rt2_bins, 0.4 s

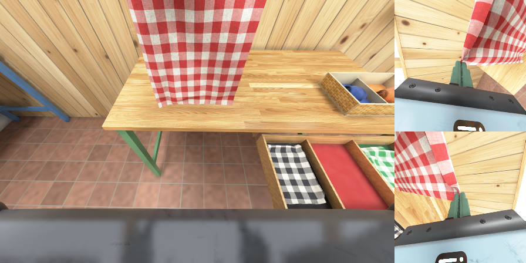R 609 -146 1311, 87 -1 -50, 50 0 87, 2. L 608 147 1308, 86 0 -50, -50 0 -86, 2. Base. Head 0 55. Camera 203 0 1247, 57 0 -82, 0 -100 0

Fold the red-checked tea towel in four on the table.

0 128 128 128 128 128 128 255 128 128 128 128 128 128 255 53 105 126 128 128
